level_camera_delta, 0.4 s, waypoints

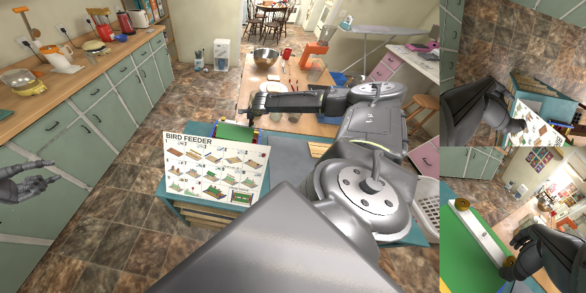R 153 513 565, 0 100 0, 4 0 100, 44, tips 12 11 105, 17 67 105, 4 68 106, -11 68 103, -23 70 91. L -424 331 178, 60 40 69, 32 -91 25, 25, tips 13 -13 105, 13 -66 106, 6 -37 62, -8 -34 56, -18 -33 50. Base. Head -35 52. Camera 686, 0 79 61, 100 0 0

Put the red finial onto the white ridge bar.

R500462500500485500499t500500500i500500500m500500500r500500500l500500500 L500500500500500500501t500500500i500500500m500500500r500500499l500500500 B500500500 E501500
